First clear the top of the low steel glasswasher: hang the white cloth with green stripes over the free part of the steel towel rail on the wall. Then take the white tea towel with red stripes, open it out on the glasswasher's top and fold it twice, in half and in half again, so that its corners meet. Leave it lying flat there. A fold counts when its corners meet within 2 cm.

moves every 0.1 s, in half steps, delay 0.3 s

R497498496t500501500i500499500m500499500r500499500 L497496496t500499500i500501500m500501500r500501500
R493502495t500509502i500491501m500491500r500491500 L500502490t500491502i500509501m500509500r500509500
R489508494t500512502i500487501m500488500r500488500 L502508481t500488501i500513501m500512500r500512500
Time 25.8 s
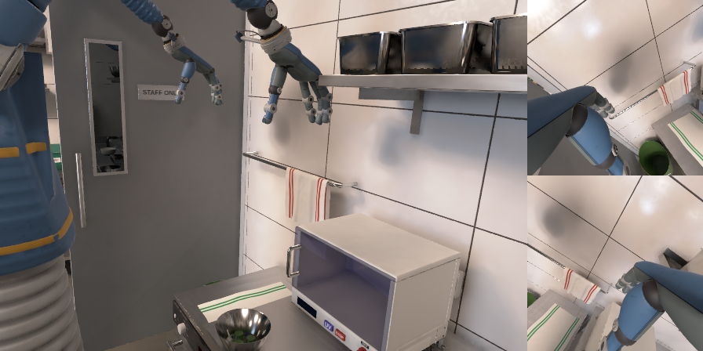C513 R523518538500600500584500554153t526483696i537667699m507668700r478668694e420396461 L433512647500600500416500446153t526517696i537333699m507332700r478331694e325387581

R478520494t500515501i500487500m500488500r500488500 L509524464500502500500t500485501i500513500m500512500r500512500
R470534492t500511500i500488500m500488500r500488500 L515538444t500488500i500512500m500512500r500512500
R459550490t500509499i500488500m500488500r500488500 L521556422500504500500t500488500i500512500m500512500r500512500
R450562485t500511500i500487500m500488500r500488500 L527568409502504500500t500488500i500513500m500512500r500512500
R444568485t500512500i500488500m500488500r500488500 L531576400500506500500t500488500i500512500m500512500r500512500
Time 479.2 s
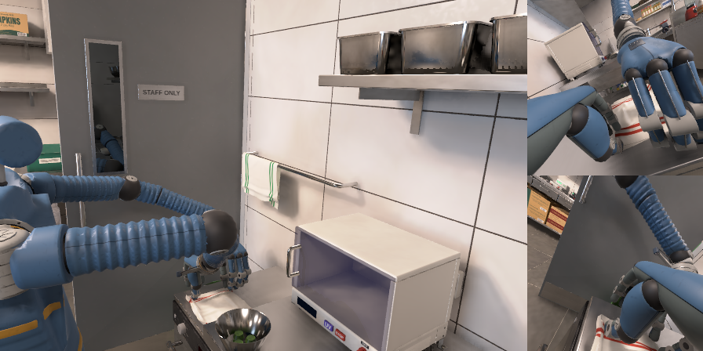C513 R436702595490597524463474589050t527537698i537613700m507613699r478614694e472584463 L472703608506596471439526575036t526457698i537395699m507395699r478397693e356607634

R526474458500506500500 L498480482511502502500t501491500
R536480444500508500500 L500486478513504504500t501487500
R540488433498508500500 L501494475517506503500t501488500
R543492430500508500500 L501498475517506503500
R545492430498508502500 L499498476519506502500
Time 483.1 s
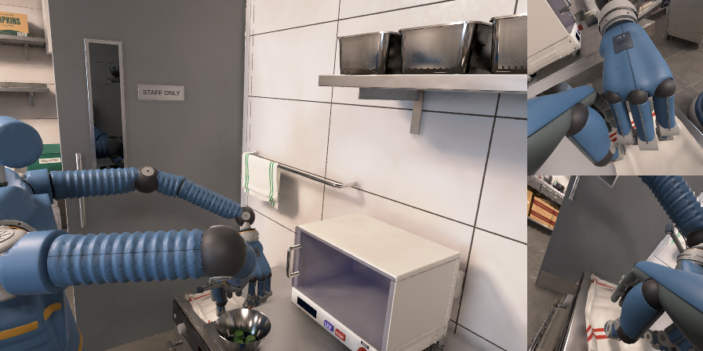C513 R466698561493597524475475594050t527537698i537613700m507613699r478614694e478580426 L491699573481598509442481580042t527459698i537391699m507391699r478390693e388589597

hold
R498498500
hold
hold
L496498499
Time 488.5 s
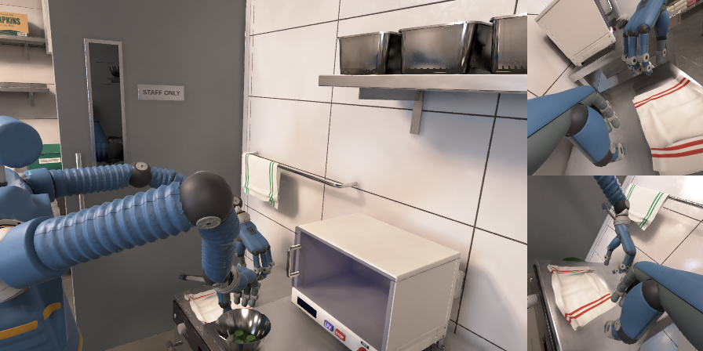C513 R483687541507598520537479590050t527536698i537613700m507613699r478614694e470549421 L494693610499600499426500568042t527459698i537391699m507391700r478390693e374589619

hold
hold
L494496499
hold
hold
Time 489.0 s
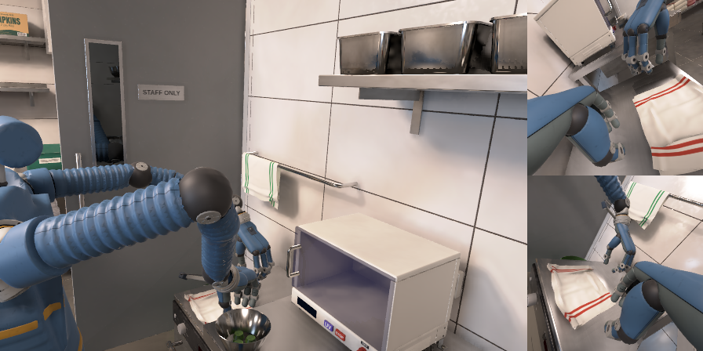C513 R483688540507598519537480591050t527536698i537613700m507613699r478614694e470548423 L494693610499600500426499568042t527459698i537391699m507391700r478390693e374589619

hold
R503498516502498500500 L487498498497498496500
R509502535502494500500 L477498496496498493500
R521506565502492498500 L458498496492496489500
R530510588504488497500 L446498494489496486500e436510566
R538512607505486497500 L435498491484496483500
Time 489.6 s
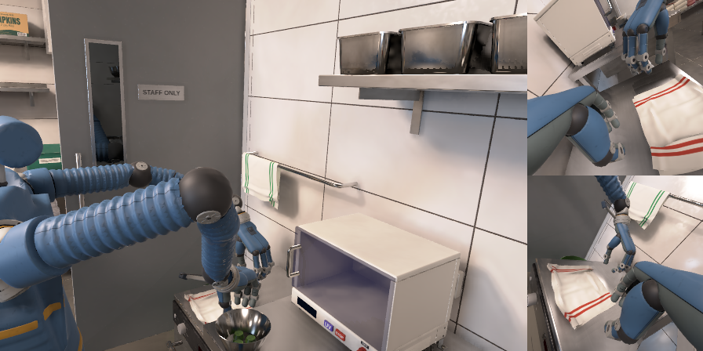C513 R484688542507598520537479591050t527536698i537613700m507613699r478614694e471550424 L493693610500600499426500567042t527459698i537391699m507391700r478390693e372588621

R541514612507486496500 L430500487482496481500
R541514612507488496500 L432502487482496483500
R537518605509488496500 L436506488483496485500
R529528582509490496500 L449518490485498489500
R521536555 L464528493488500492500
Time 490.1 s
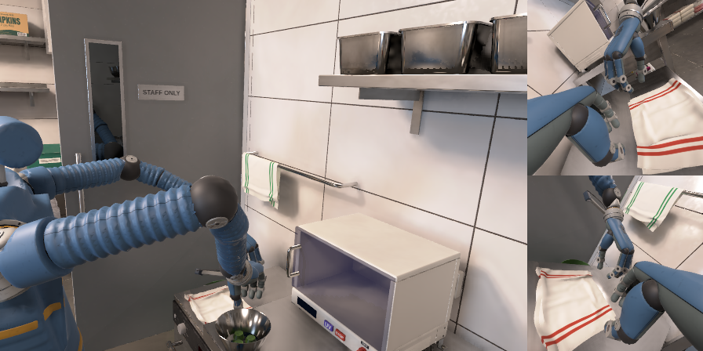C513 R491691563505598521526478594050t527536698i537613700m507613699r478614694e473560440 L481694607513599492424515564042t527459698i537391699m507391700r478390693e351587639

R512534528 L480532494
R504526509507502496500 L493526495
R500514500 L497514496
L500504498500500500500
hold
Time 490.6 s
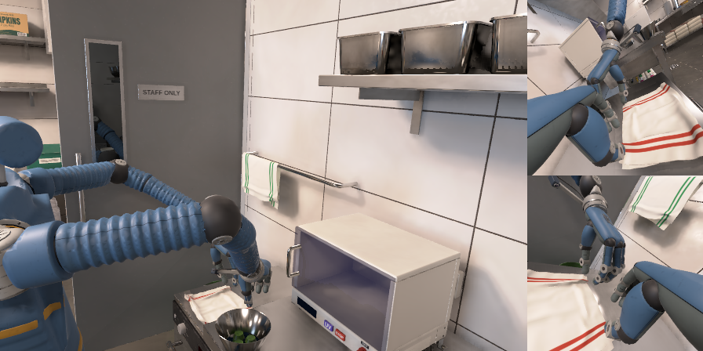C513 R497699579505597524520476595050t527536698i537613700m507613699r478614694e475573448 L473699605521597484425526561042t527459698i537391699m507391700r478390693e341595645

L498496498
hold
hold
R498496498
L500496498
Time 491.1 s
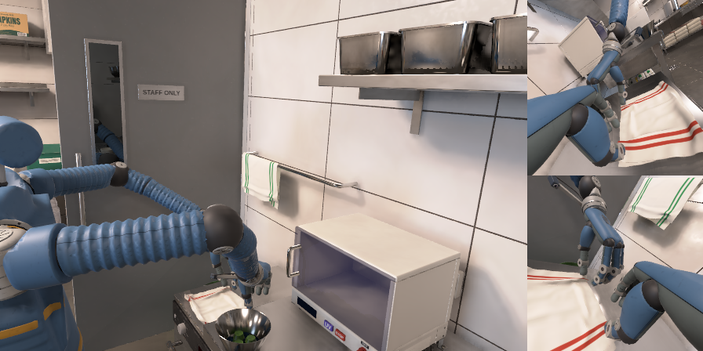C513 R497700579506596526521474594050t527536698i537613700m507613699r478614694e475576446 L473701605521596484425526561042t527459698i537391699m507391700r478390693e341596645

L502496498
hold
hold
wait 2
R499502496 L498500498
R499508496 L498508498
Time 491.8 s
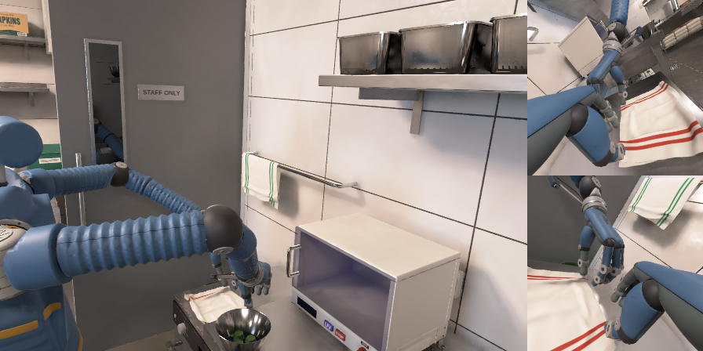C513 R497700579506596526521474594050t527536698i537613700m507613699r478614694e475576446 L473701605520596484425526561042t527459698i537391699m507391700r478390693e342596645

R501514496498500500500 L499512496
R500514498 L499514496
R500510498 L499508496
R497506496 L498506498
hold
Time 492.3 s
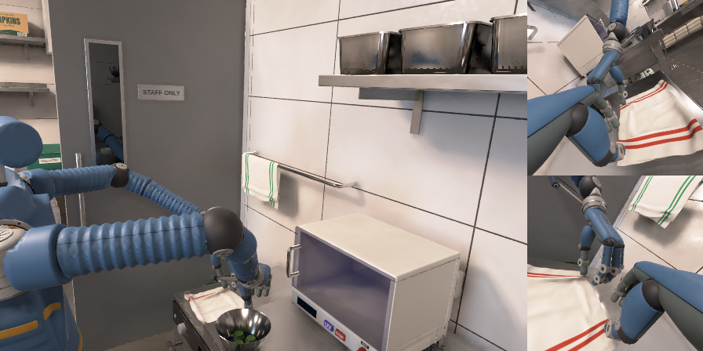C513 R497703579505597525521475594050t527537698i537613700m507613699r478614694e476577446 L474703605520596484425526561042t527459698i537391699m507391700r478390693e342598645

hold
R498502498t500499501
hold
hold
R498502498
Rt499498500 Lt500502501
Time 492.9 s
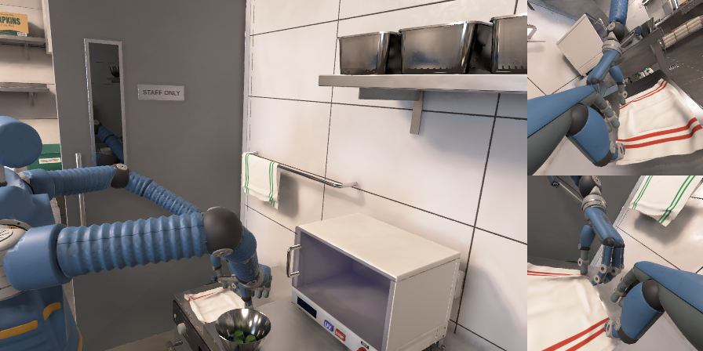C513 R497703578506597525521475595049t527538698i537613700m507613699r478614694e475577447 L474703605520597484425526561041t526458698i537391699m507391700r478390693e343598644

hold
R499500496t499497500
R501500494
R502500489t499497501
R504500487502498500500
R505500483t499497501 Lt500503500
R507500482
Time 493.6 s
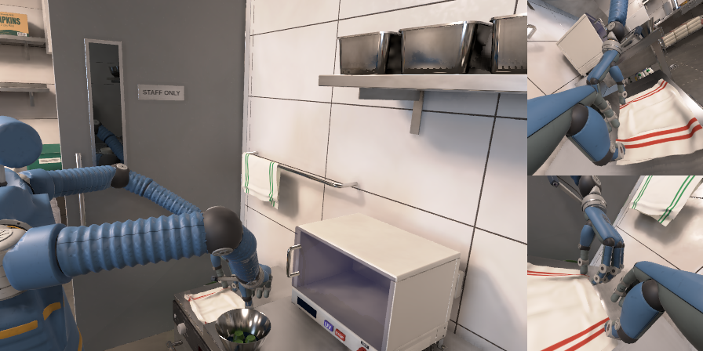C513 R498703578506597524521475595049t526538698i537613700m507613699r478614694e476577446 L474703605520597484425526561041t527458698i537391699m507391700r478390693e343598644

R505500485502500502500t499496500
R502500489
R500500492t499496500 Lt499503501
hold
Lt499504501
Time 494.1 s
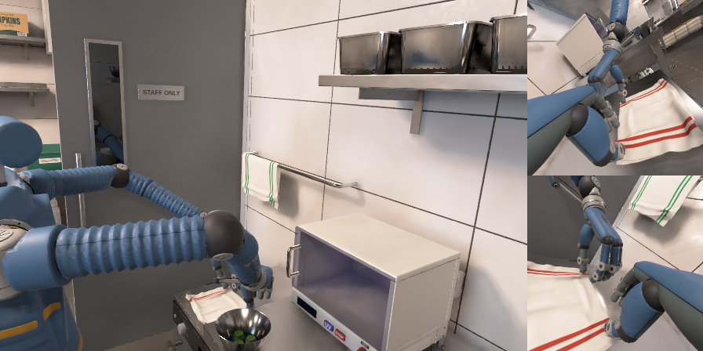C513 R499703575505597525520474594049t527538698i537613700m507613699r478614694e476579442 L474703605520597484425526561041t527458698i537391699m507391700r478390693e343598644

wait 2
L496502501
L494500501
Rt499496500 L491500506
L489500508500502500500
Rt499495501 L490500510t500504500
Rt499496501 L491498508
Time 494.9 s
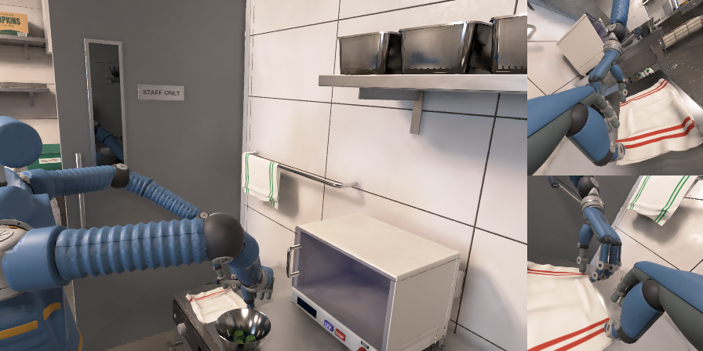C513 R500703575505597526521474594049t527537698i537613700m507613699r478614694e477579442 L473703605520597484425526561042t526459698i537391699m507391700r478390693e342598645

L491500506t500504500
hold
hold
L498498500t500504501
hold
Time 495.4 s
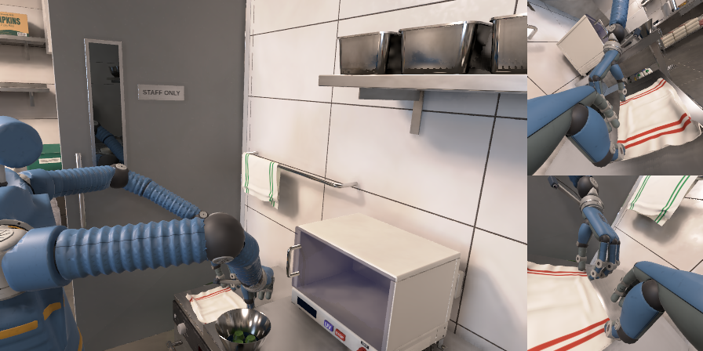C513 R500703575505597526521474594050t526537698i537613700m507613699r478614694e477579442 L472703607520597484426526562042t526459698i537391699m507391700r478390693e341598645

hold
L496494499
L496488501
R498498498 L498476500
R498496498 L500464500t500501500
R498486498 L504456499t500498500
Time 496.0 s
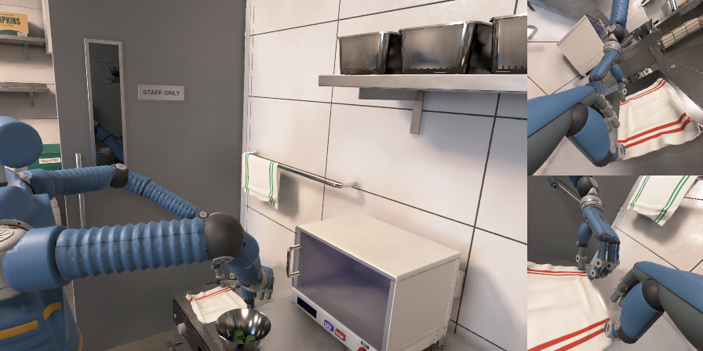C513 R500703575505597526521474594050t526537698i537613700m507613699r478614694e477579442 L472703607520597484426526562044t526461698i537391699m507391700r478390693e341597645

R499476494 L509454502500500502500t500497500
R505460485498502500500t500499500 L523458504503500505500
R515452471496506501500t501502500 L544464506506500511500
R526444454492510502500t501503499 L566472505513500516500
R533446440488512502500 L581482506518500521500
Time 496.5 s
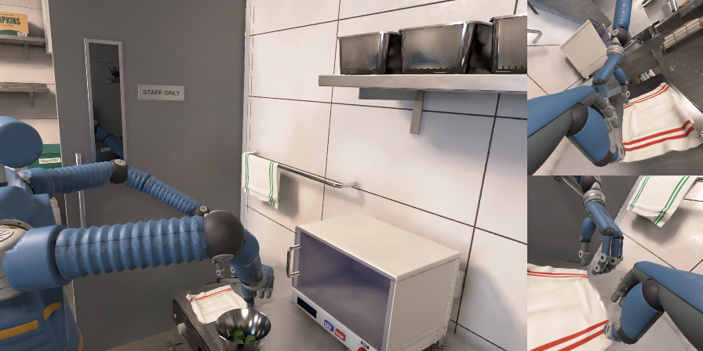C513 R500700574505597525521474594053t526533699i537613700m507613699r478614694e476576441 L473695608519597484425525562043t526460698i537391699m507391700r478390693e342592645

R532454445488510502500t500502500 L574486504518498519500
R524466458488508502500 L555488501515498513500
R510482478 L527492501
R500488492
hold
